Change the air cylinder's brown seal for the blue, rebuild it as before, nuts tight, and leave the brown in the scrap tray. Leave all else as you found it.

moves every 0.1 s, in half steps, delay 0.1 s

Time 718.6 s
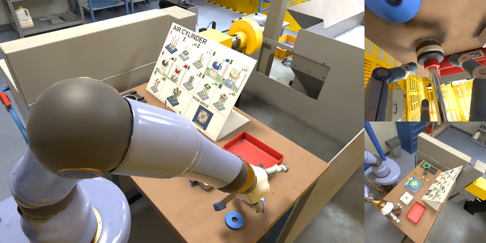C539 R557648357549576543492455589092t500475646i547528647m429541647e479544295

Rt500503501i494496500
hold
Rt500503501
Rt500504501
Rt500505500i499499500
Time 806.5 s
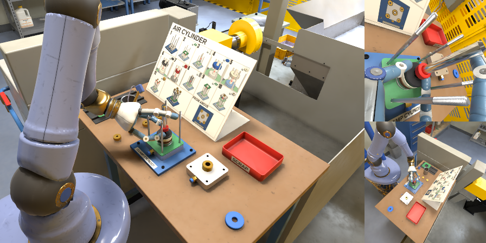C539 R489639403590544495507473404070t500466647i571541647m489508646e453540374

Rm493499503
Rm490498504
Rm490498503
Rm489498503
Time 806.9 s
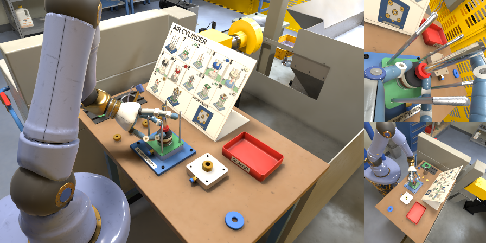C539 R489639403590544494507473404070t500466647i571541647m490508646e453540373

Rm491499502
Rm488499503
Rm485499503
Rm487499503
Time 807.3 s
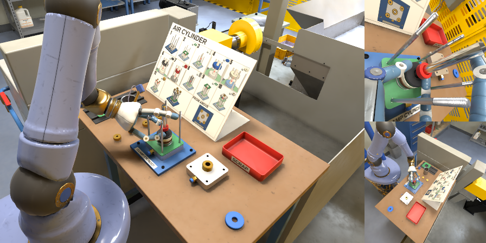C539 R490639403590544494507473404070t500466647i571541647m489508646e453540373

Rm492500503
Rm491500504
Rm494500503
Rm492499504
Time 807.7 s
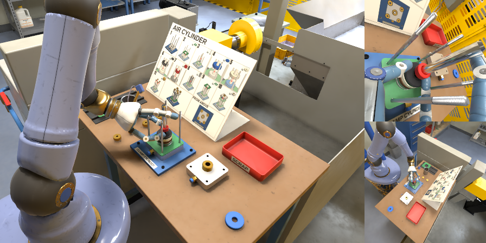C539 R490639403590544494507473404070t500466647i571541647m489508646e453540373

Rm491499504
Rm491498503
Rm492498502
Rm492498501
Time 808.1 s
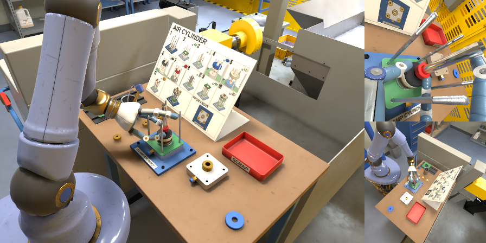C539 R489639403590544495507473404070t500466647i571541647m490508646e453540373

Rm491499501
Rm490499502
Rm490500503
hold
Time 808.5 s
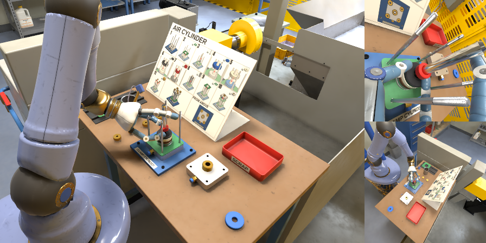C539 R490639403590544495507473404070t500466647i571541647m489507645e453540373

Rm494500503
Rm493500504
Rm492500504
hold
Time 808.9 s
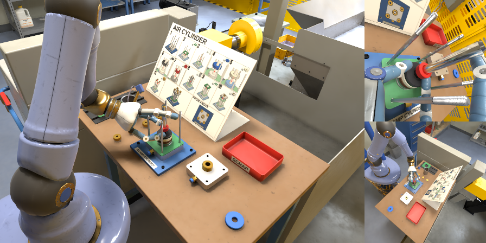C539 R489639403590544495507473404070t500466647i571541647m490508646e453540373

Rm491499503
Rm491498502
R502506496m489498502
Rm490498502
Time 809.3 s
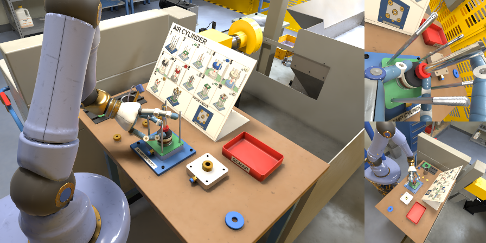C539 R489639403590544494507473404070t500466647i571541647m490508646e453540373

hold
Rm491499503
Rm493500503
Rm490500504
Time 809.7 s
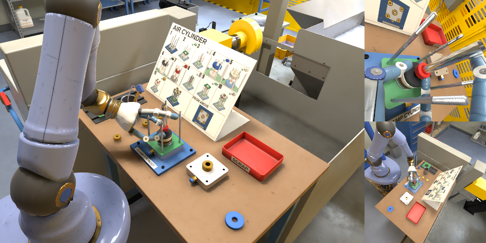C539 R490639403590544494507473404070t500466647i571541647m489507645e453540373

Rm490500504
Rm489500504
Rm486499504
Rm488499503
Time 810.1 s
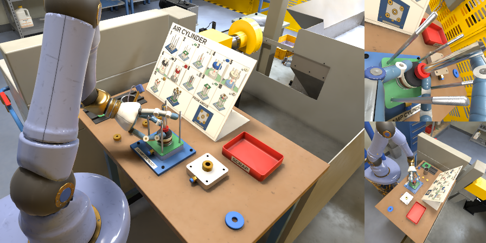C539 R489639403590544494507473404070t500466647i571541647m489508646e453540373

Rm491499502
Rm493499501
Rm495499501
Rm494498502
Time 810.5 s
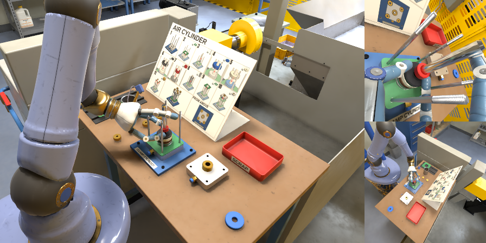C539 R489639403590544495507473404070t500466647i571541647m489508645e453540373

Rm492498503
Rm490498504
Rm488498504
Rm488499504
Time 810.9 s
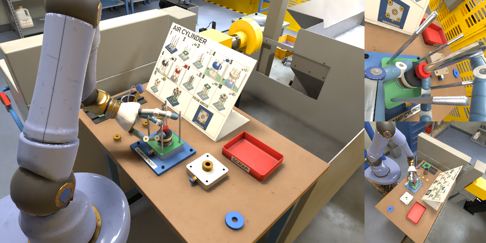C539 R489639403590544494507473404070t500466647i571541647m490507646e453540373

Rm492500503
Rm495501502
Rm492501502
Rm490500502
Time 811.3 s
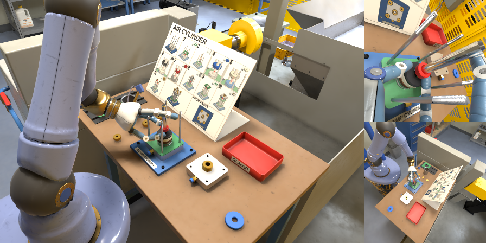C539 R489639403590544494507473404070t500466647i571541647m490508646e453540373

Rm491499502
hold
hold
Rm492498503
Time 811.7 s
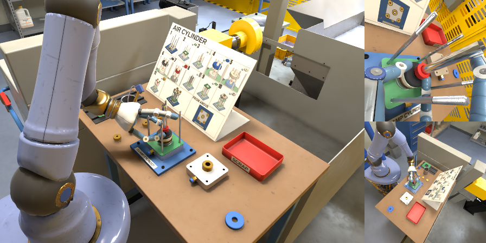C539 R489639403590544495507473404070t500466647i571541647m489508645e453540373

Rm491498504
R502506498m490498504
Rm492499503
Rm490499503
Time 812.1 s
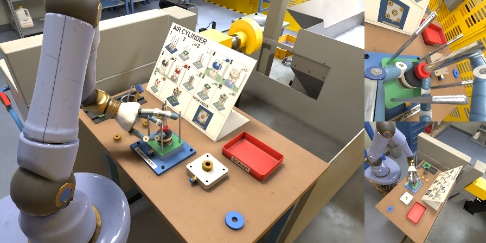C539 R489639403590544494507473404070t500466647i571541647m490508646e453540373

Rm488500503
Rm491500503
Rm492500502
Rm493500502
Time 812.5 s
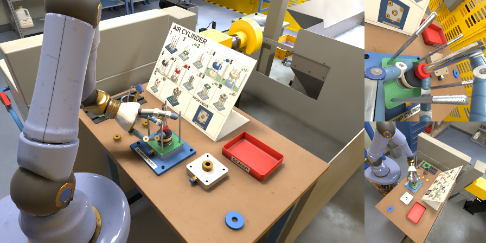C539 R489639403590544495507474404070t500466647i571541647m489508646e453540374

Rm494499502
Rm493499502
R504504498m493498502
R504502498
